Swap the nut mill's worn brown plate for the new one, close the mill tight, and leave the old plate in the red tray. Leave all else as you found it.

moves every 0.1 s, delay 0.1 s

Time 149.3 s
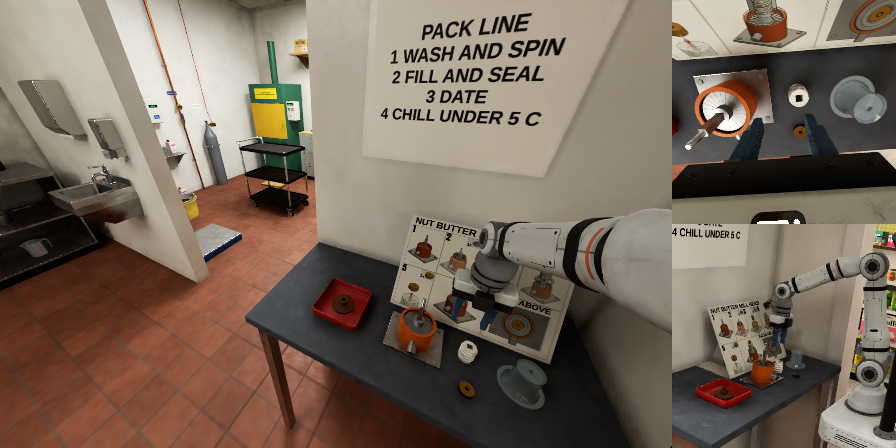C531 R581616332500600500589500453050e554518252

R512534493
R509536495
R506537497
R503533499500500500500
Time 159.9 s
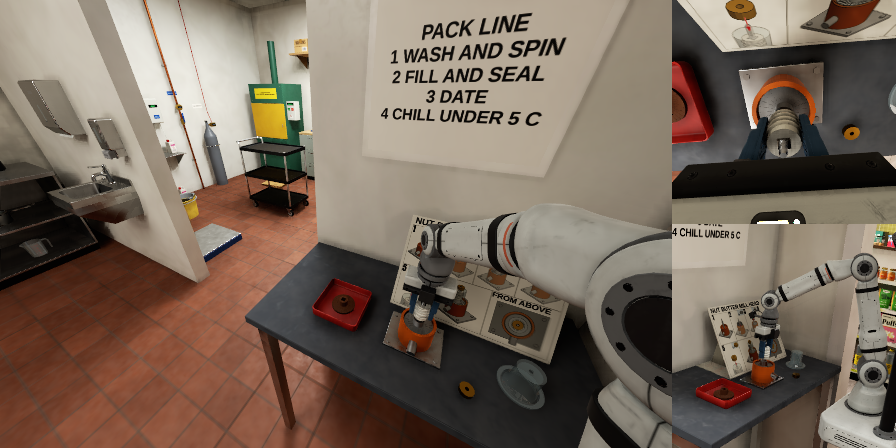C531 R556622343500600500589500453036e551520261

R500503499
R500502499
hold
R499502500
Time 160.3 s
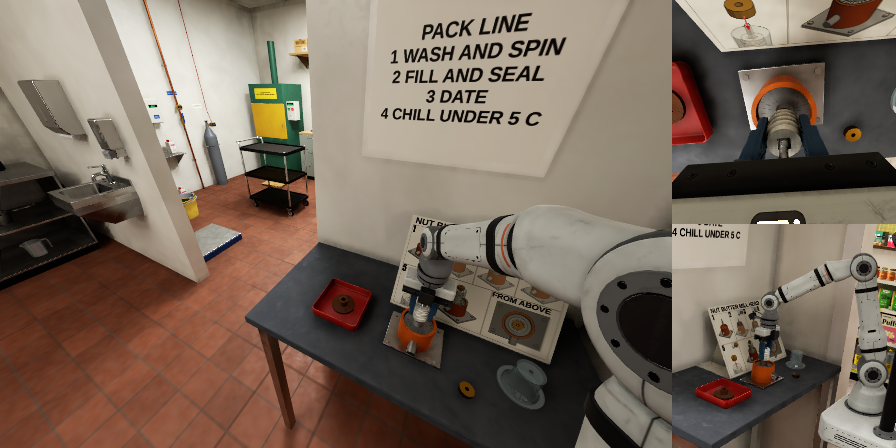C531 R556623344500600500589500454036e551520262

R500502500
hold
R500501500
R500502500
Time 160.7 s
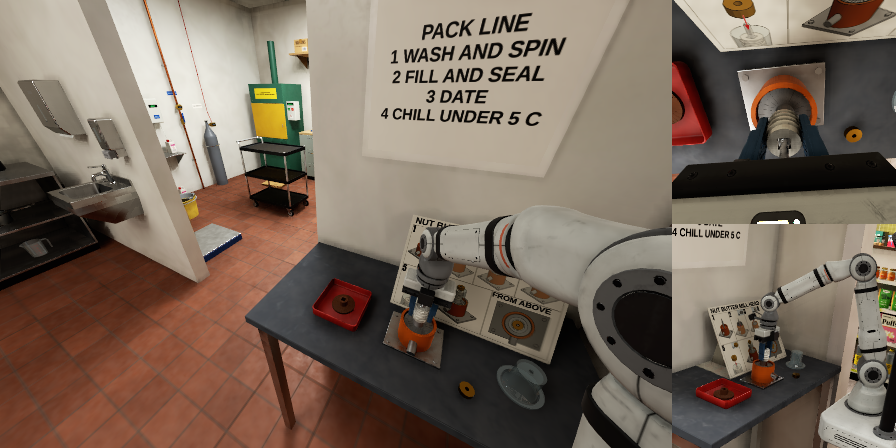C531 R556624344500600500589500454036e551520262

R500502500
R500502500
hold
R500501500
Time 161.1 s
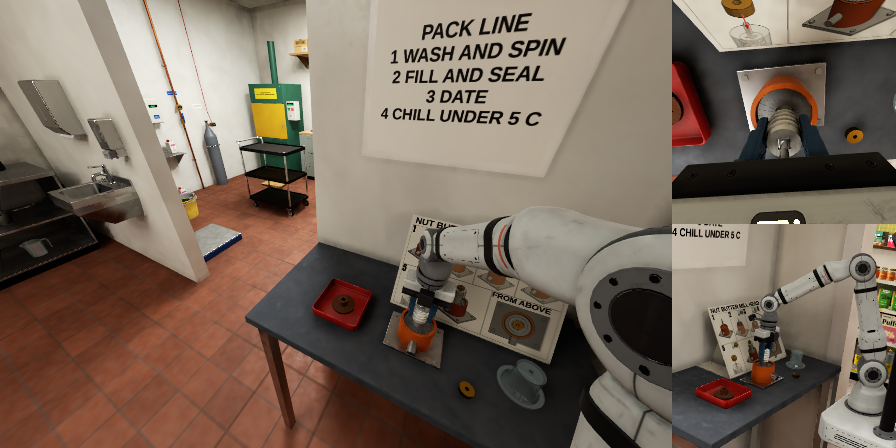C531 R556625344500600500589500454036e551521263

R500502499
R499503499
R500500500
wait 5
R500500500500500500518
hold
hold
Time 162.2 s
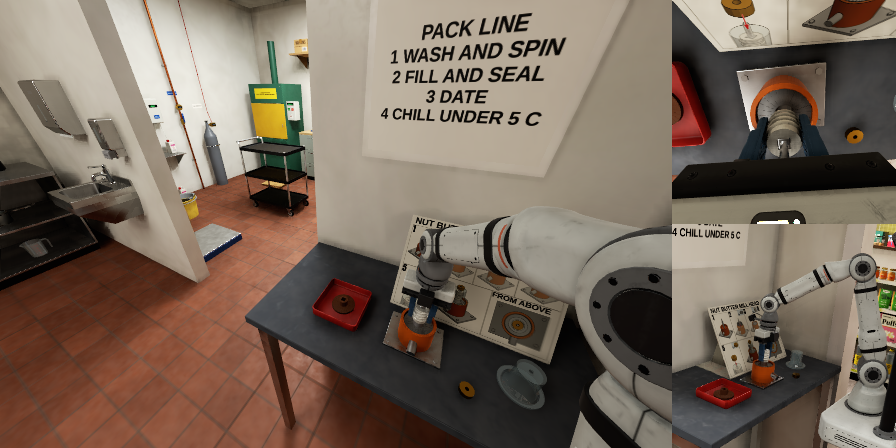C531 R556625344500600500589500454036e551521263

hold
hold
hold
hold
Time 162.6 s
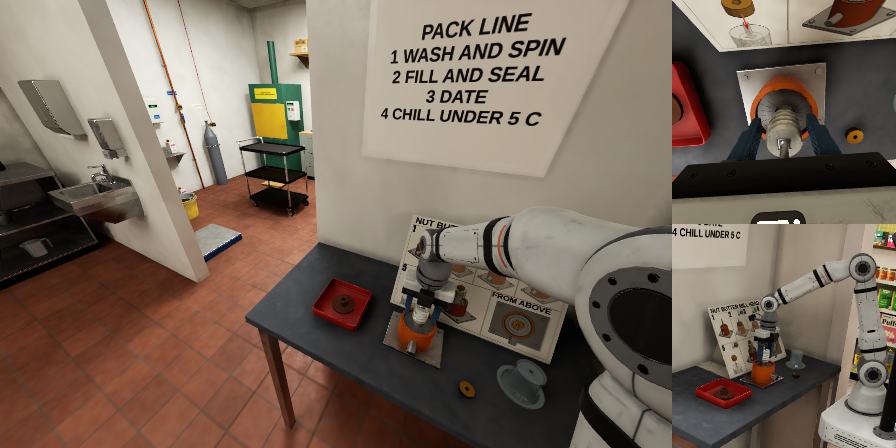C531 R556625344500600500589500454054e551521263

hold
R500494499
R500487499
R501479499
R501473500
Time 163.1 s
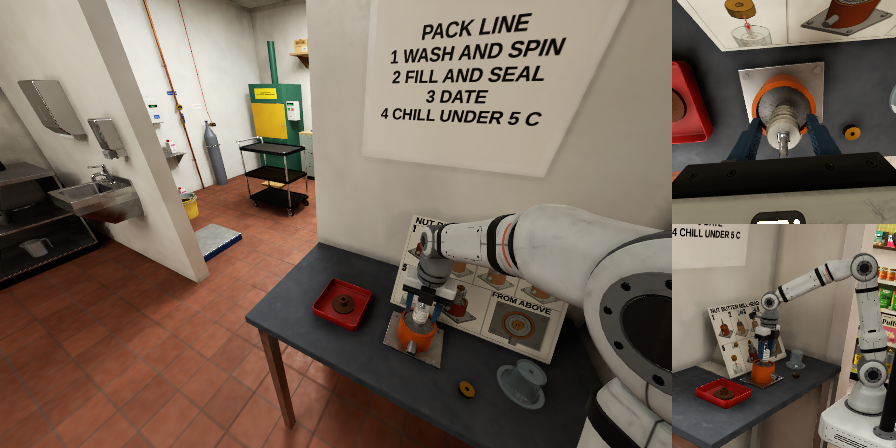C531 R556621343500600500589500454054e551520262

R500467500
R501465499500501500503
R507470495
R515479491499500500507
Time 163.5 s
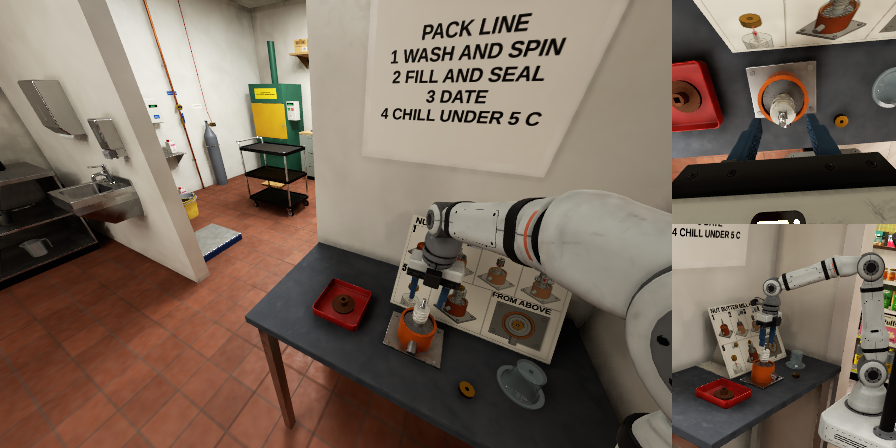C531 R557607343500600500588500453056e551519256

R524489487
R531497484500500500504
R534501482
R534504481500500500504
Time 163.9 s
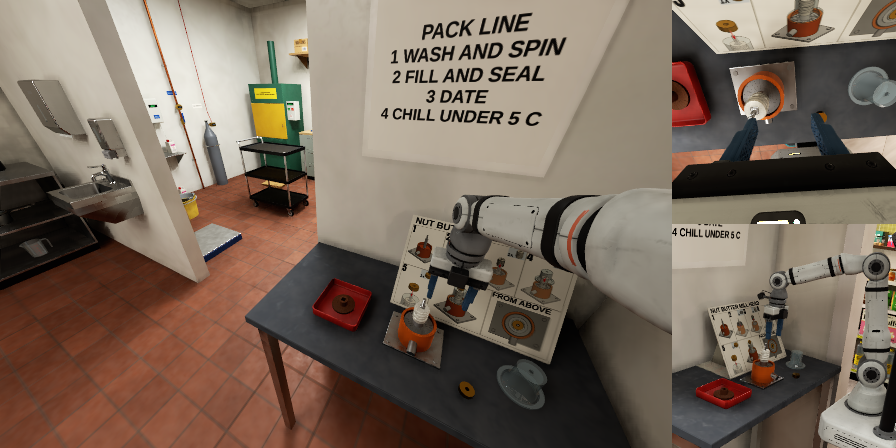C531 R568603337500600500588500453065e552518250

R532506481
R531507481500500499504
R532508482
R532509483
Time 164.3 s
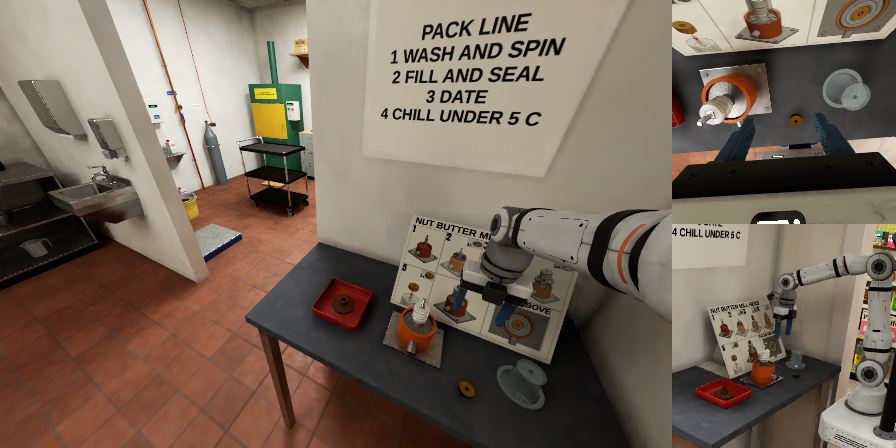C531 R582606329500600500588500453073e553517246

R533508483
R532508481
R531509482
R530512483
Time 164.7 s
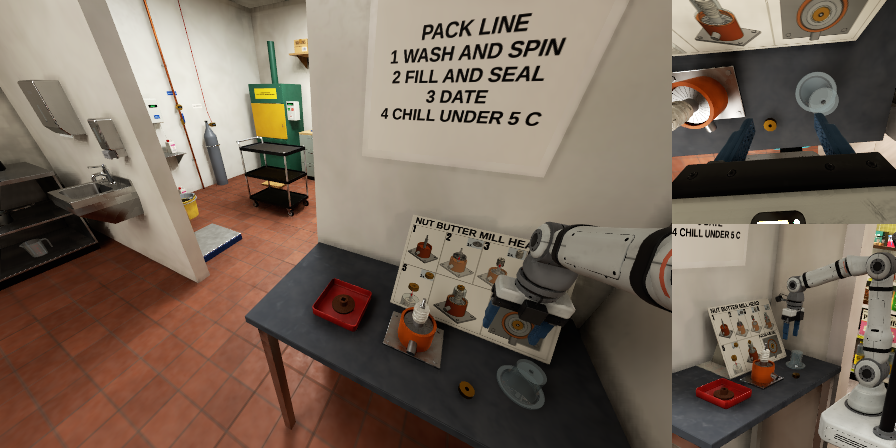C531 R596610321500600500588500453073e554517245

R527519484499500500500
R523526485
R518531488
R512533491
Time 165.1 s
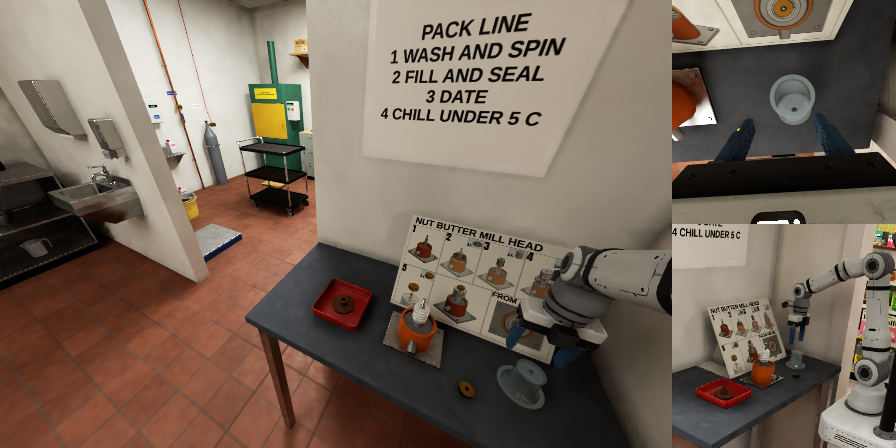C531 R607619314499600500588501453073e558518248

R505531495
R501527497
R500521498
R501515499
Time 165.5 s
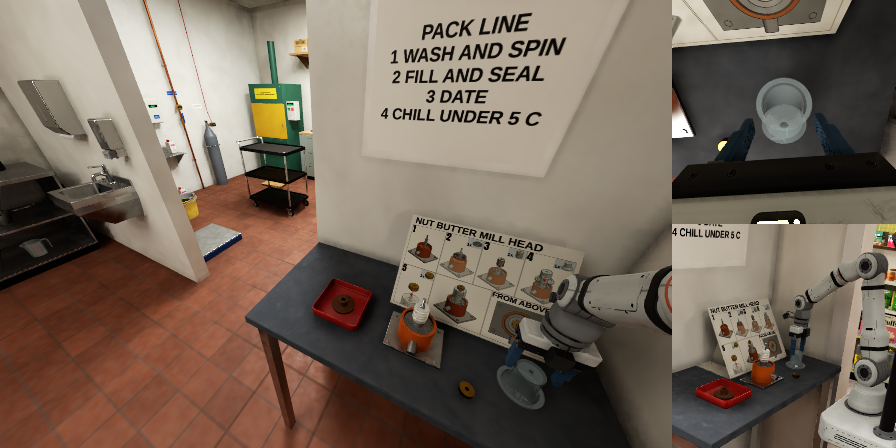C531 R609632312499600499588500453073e563519253

R500507500
hold
hold
hold
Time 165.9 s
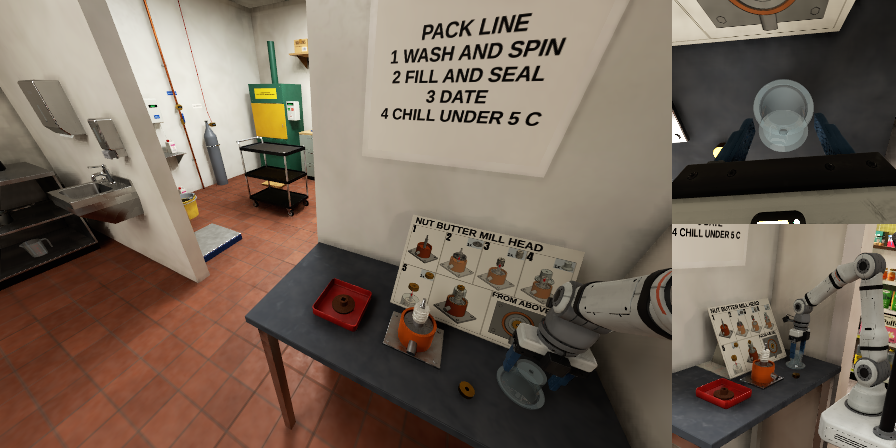C531 R609635312500600500588500453073e564520255

R500504500500500500493
R500507500
R500506500
hold
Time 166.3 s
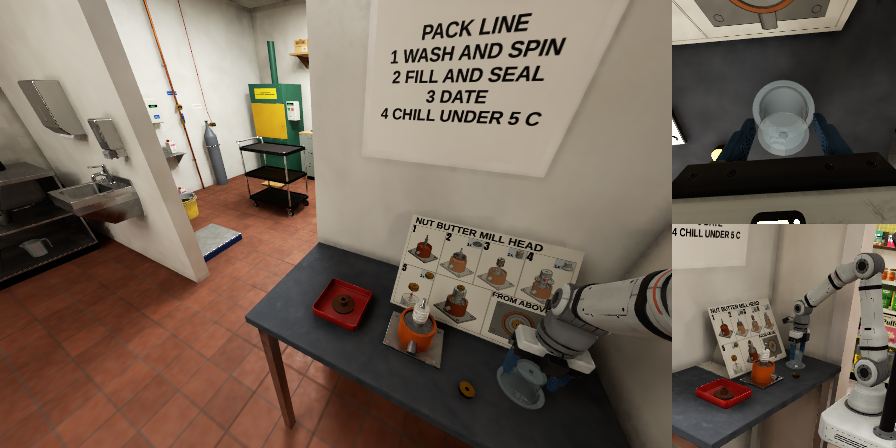C531 R609637312500600499588500453067e565520255

R500500500500500500496
hold
hold
hold
R500499500501500500493
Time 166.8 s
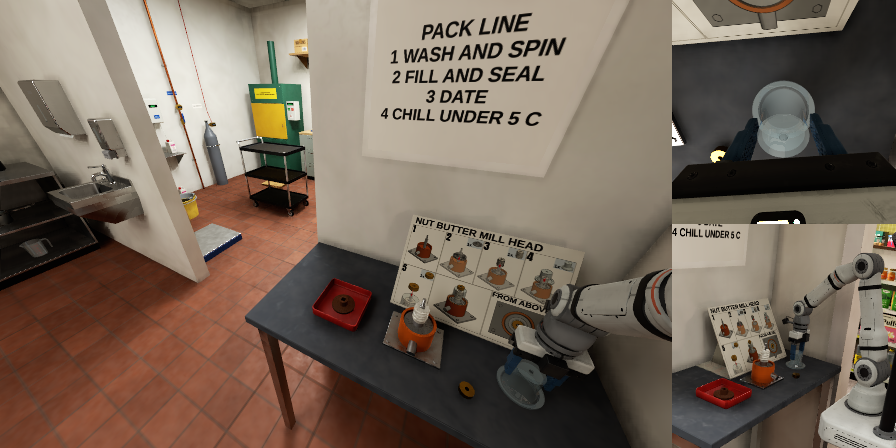C531 R609637312500600499588500453062e565520256

hold
R500500499500500500493
hold
hold
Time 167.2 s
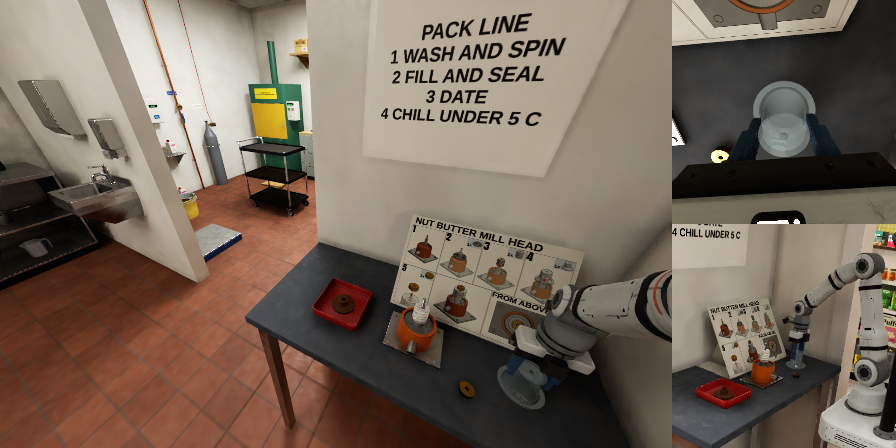C531 R609637312500600500588500453054e565520255

hold
R500500500499500500493
R500500500499500500504
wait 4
R500496500
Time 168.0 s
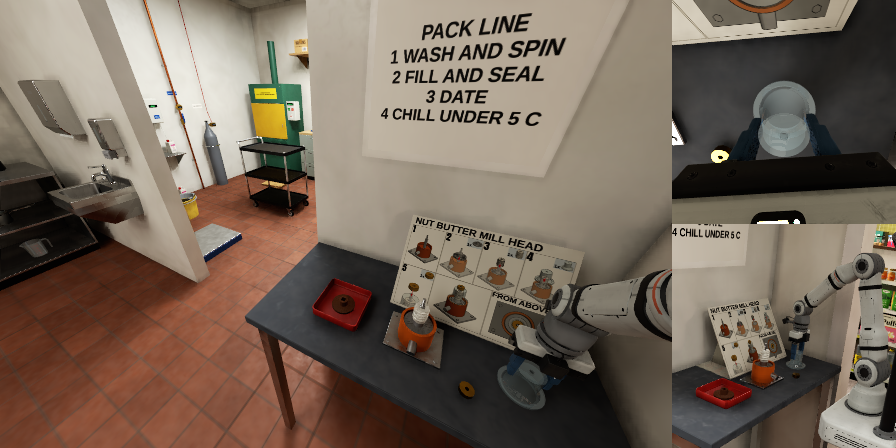C531 R609637312500600500588500453054e565520256

R500490500
R500482500
R499475500
R497469503
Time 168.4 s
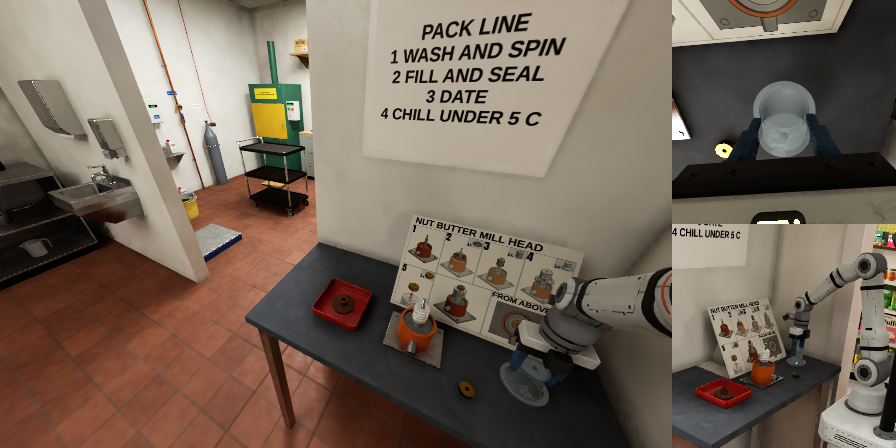C531 R609631312500600500588500453054e563519254

R493465507
R489464509
R485465509
R483465509
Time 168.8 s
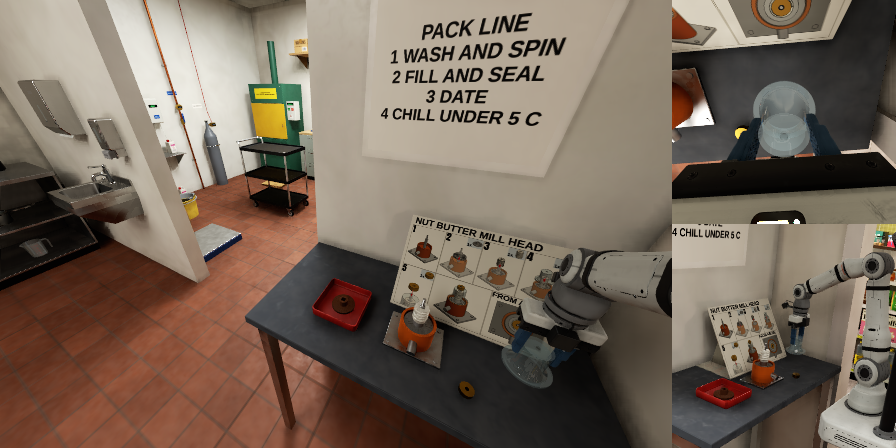C531 R606616315500600499588500453054e558518248

R482466510
R479472513
R476477515
R473480516
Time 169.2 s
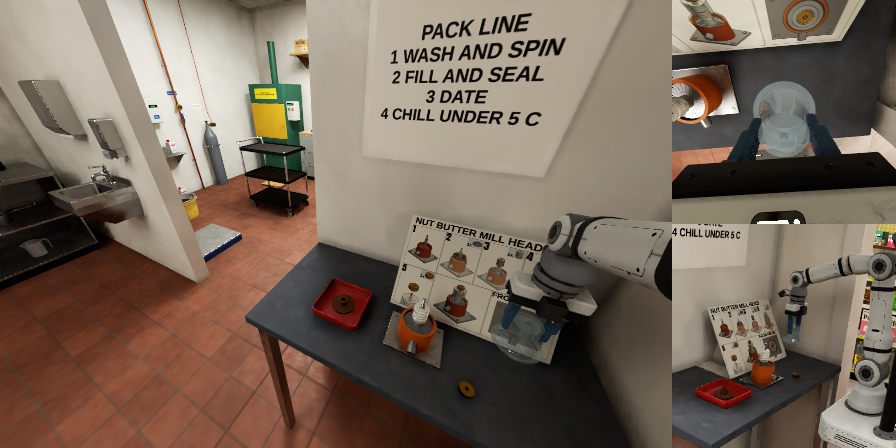C531 R597603320500600499588500453054e554517243

R472481516501500500500
R473482516
R473483516
R471486518
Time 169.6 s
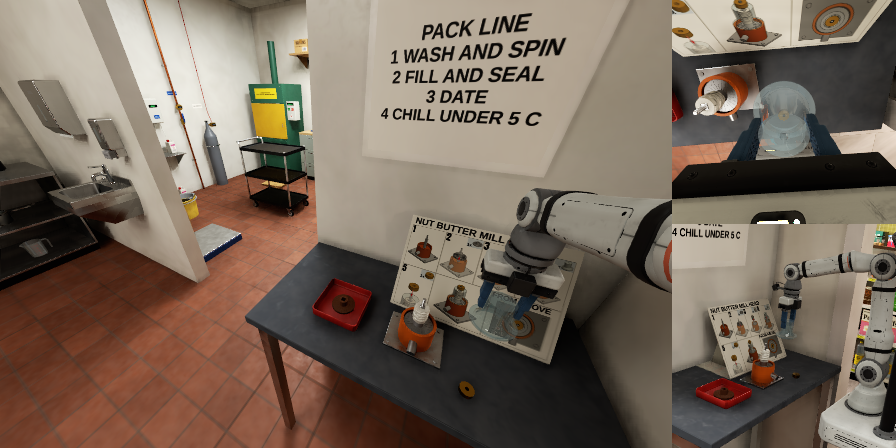C531 R585595327501600500588500453054e552517242

R469491519
R468495519
R468498519
R467500519
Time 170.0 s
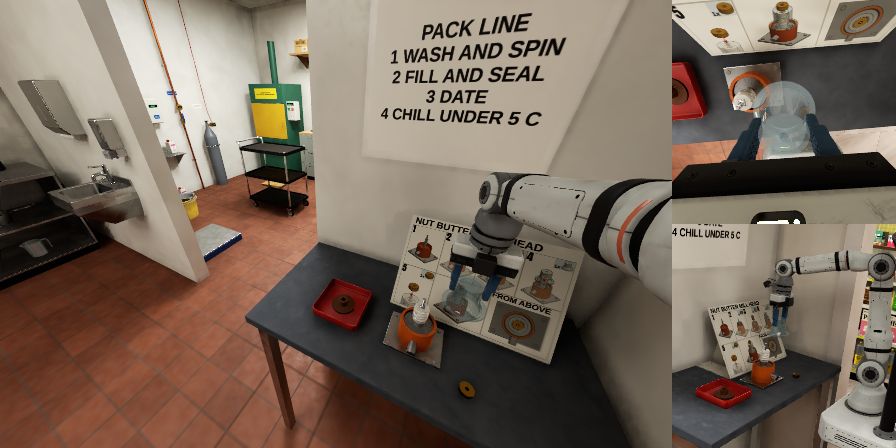C531 R572591335500600500588500453054e552517245

R467501518
R471501516
R477501514
R486505508
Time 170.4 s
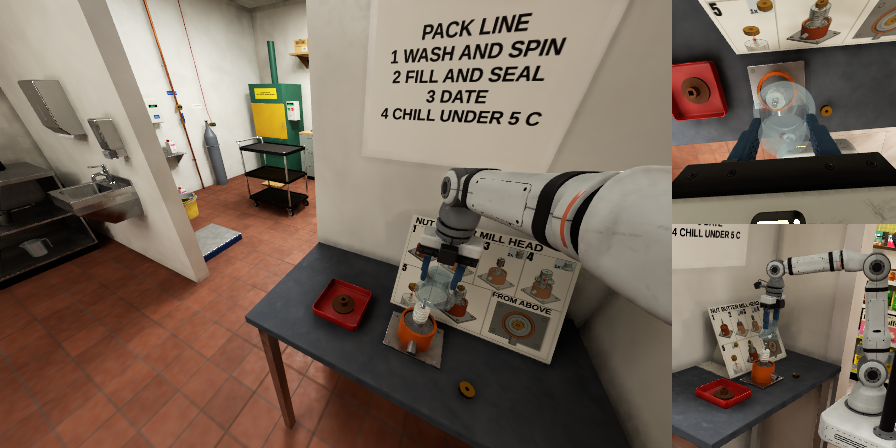C531 R559592343500600500588500453054e551518250

R494507504
R499505501
hold
hold
